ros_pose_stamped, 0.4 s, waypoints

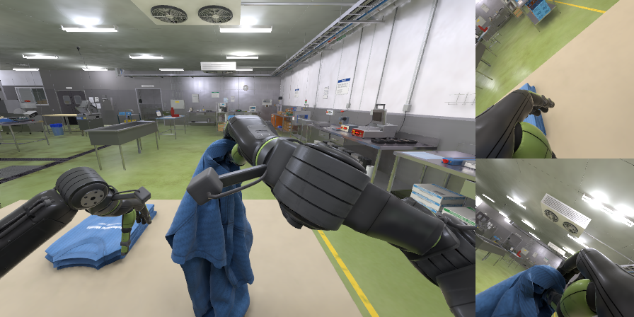R 473 14 1278, 77 28 -57, 54 20 82, 4, tips 16 45 121, 21 64 126, 4 63 126, -12 56 122, -28 58 109. L 536 283 1025, 0 0 -100, -100 0 0, 96, tips 15 12 123, 21 -106 124, 4 -106 125, -13 -107 122, -28 -104 102. Base. Head 0 17. Camera 116 1 1378, 95 0 -30, 0 -100 0
right_pose: {position: {x: 0.4729, y: 0.0142, z: 1.2784}, orientation: {x: 0.509, y: 0.725, z: 0.378, w: 0.267}}
right_gripper: {position: 0.0037}
right_thumb: {thumb_x: 0.0163, thumb_y: 0.0450, thumb_z: 0.1205}
right_index: {index_x: 0.0205, index_y: 0.0640, index_z: 0.1263}
right_middle: {middle_x: 0.0044, middle_y: 0.0634, middle_z: 0.1257}
right_ring: {ring_x: -0.0124, ring_y: 0.0562, ring_z: 0.1218}
right_little: {little_x: -0.0281, little_y: 0.0581, little_z: 0.1092}
left_pose: {position: {x: 0.5363, y: 0.2829, z: 1.0249}, orientation: {x: 0.708, y: -0.707, z: 0.000, w: 0.001}}
left_gripper: {position: 0.0960}
left_thumb: {thumb_x: 0.0150, thumb_y: 0.0120, thumb_z: 0.1231}
left_index: {index_x: 0.0211, index_y: -0.1056, index_z: 0.1242}
left_middle: {middle_x: 0.0040, middle_y: -0.1062, middle_z: 0.1253}
left_ring: {ring_x: -0.0126, ring_y: -0.1069, ring_z: 0.1215}
left_little: {little_x: -0.0282, little_y: -0.1044, little_z: 0.1022}
base: {forward: 0.0000, left: 0.0000, turn_left: 0.000}
head: {pan: -0.001, tilt: 0.302}

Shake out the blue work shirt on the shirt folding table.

right_pose: {position: {x: 0.4673, y: 0.0185, z: 1.1863}, orientation: {x: 0.527, y: 0.752, z: 0.323, w: 0.229}}
right_gripper: {position: 0.0000}
right_thumb: {thumb_x: 0.0187, thumb_y: 0.0647, thumb_z: 0.1103}
right_index: {index_x: 0.0199, index_y: 0.0437, index_z: 0.1189}
right_middle: {middle_x: 0.0046, middle_y: 0.0541, middle_z: 0.1219}
right_ring: {ring_x: -0.0124, ring_y: 0.0566, ring_z: 0.1218}
right_little: {little_x: -0.0280, little_y: 0.0580, little_z: 0.1093}
left_pose: {position: {x: 0.5363, y: 0.2829, z: 1.0246}, orientation: {x: 0.708, y: -0.707, z: 0.000, w: 0.001}}
head: {pan: -0.001, tilt: 0.304}
